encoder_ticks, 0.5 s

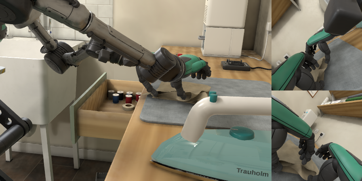R joints 102 13 -127 65 -123 -21 -133, 645 102 233, 28 53 -80, 38 70 60, 63, tips 15 8 124, 21 85 125, 4 85 125, -13 86 122, -28 88 109. L joints 31 27 -42 115 -18 -72 57, 573 106 219, 51 6 -86, -85 -11 -51, 41, tips 15 -19 125, 21 -75 126, 4 -75 125, -12 -75 122, -27 -78 109. Torso joints 243. Camera 607 -720 471, -13 94 -31, 99 15 3
3205,2201,608,2785,650,1805,539,63,15,8,124,21,85,125,4,85,125,-13,86,122,-28,88,109,2401,2352,1568,3358,1839,1228,2699,41,15,-19,125,21,-75,126,4,-75,125,-12,-75,122,-27,-78,109,243

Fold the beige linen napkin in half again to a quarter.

3189,2168,616,2752,652,1813,540,63,15,8,124,21,86,125,4,86,125,-13,86,122,-28,88,109,2391,2362,1573,3354,1839,1244,2705,42,15,-18,125,21,-75,126,4,-75,125,-12,-76,122,-27,-78,109,243
